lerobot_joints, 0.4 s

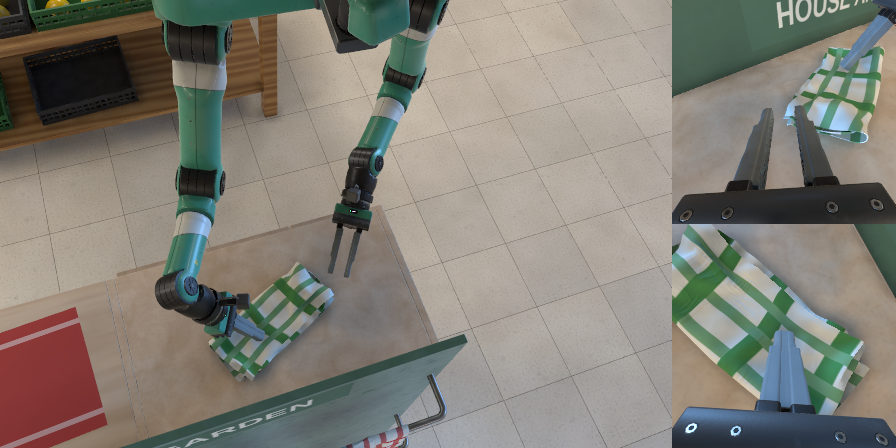R joints 20 20 81 -144 97 -82, 405 -198 1157, 23 54 -81, 92 -39 1, 0. L joints -37 -22 108 152 18 30, 319 0 1192, 83 -45 -34, -48 -88 0, 23. Torso joints 621. Base. Camera 810 -250 2488, -41 19 -89, 27 96 8
{"right_j1.pos": 20.3, "right_j2.pos": 19.9, "right_j3.pos": 81.0, "right_j4.pos": -143.9, "right_j5.pos": 97.0, "right_j6.pos": -81.9, "right_grip.pos": 0, "left_j1.pos": -37.5, "left_j2.pos": -22.4, "left_j3.pos": 108.4, "left_j4.pos": 151.9, "left_j5.pos": 18.0, "left_j6.pos": 29.7, "left_grip.pos": 29, "t1.pos": 620.7, "forward.pos": 0.0, "left.pos": 0.0, "turn_left.pos": 0.0}

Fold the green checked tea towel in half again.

{"right_j1.pos": 20.4, "right_j2.pos": 20.4, "right_j3.pos": 81.4, "right_j4.pos": -143.8, "right_j5.pos": 98.4, "right_j6.pos": -80.9, "right_grip.pos": 19, "left_j1.pos": -41.4, "left_j2.pos": -20.5, "left_j3.pos": 109.8, "left_j4.pos": 146.2, "left_j5.pos": 25.1, "left_j6.pos": 36.9, "left_grip.pos": 23, "t1.pos": 620.6, "forward.pos": 0.0, "left.pos": 0.2, "turn_left.pos": 0.0}
